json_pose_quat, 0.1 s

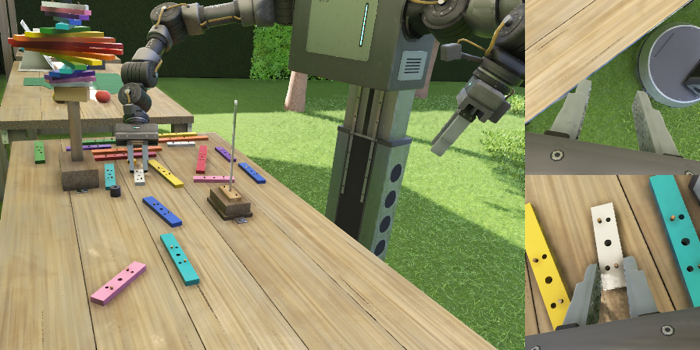R 577 -247 18, 26 62 -74, 92 -39 0, 23. L 334 424 244, 19 -37 -91, -89 -46 0, 42. Base. Camera 1033 739 427, -63 -69 -36, -76 65 9
{"right": {"position": [0.577, -0.247, 0.018], "rotation": [0.199, -0.777, -0.516, -0.299], "gripper": 0.023}, "left": {"position": [0.334, 0.424, 0.244], "rotation": [0.111, 0.834, -0.509, 0.183], "gripper": 0.042}, "base": [0.000, 0.000, 0.000]}

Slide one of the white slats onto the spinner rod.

{"right": {"position": [0.577, -0.247, 0.029], "gripper": 0.000}}
